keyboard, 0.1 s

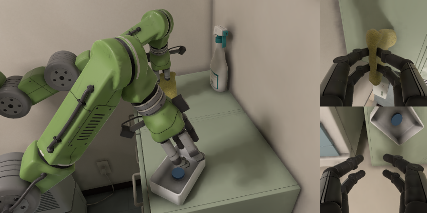R 19 393 367, 42 91 5, -12 0 99, 37, tips 18 -26 147, 18 26 147, -18 26 146, -18 -26 147. L -49 448 801, -6 91 41, 14 42 -90, 3, tips 19 8 145, 18 -11 146, -18 -9 146, -18 10 146. Camera 556, -7 59 80, 99 11 0

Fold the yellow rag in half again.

L> a1 w4 k4 l1 x3
